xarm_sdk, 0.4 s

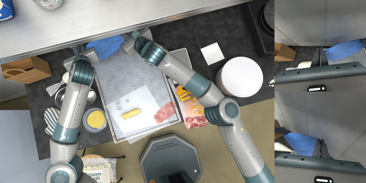R 967 150 248, 78 41 -48, 46 -89 0, 4. L 926 338 234, 69 11 -72, 17 -99 0, 4. Camera 588 154 965, 10 -2 -99, -25 -97 -1
right.set_servo_cartesian([967.1, 150.0, 247.6, 180.0, -61.4, 27.6])
right.set_gripper_position(29)
left.set_servo_cartesian([926.3, 338.4, 233.8, 179.7, -44.1, 9.8])
left.set_gripper_position(26)

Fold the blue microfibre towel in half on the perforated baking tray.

right.set_servo_cartesian([968.4, 151.2, 247.9, 179.7, -62.0, 28.1])
right.set_gripper_position(27)
left.set_servo_cartesian([925.7, 340.0, 234.6, 179.7, -44.0, 10.4])
left.set_gripper_position(27)
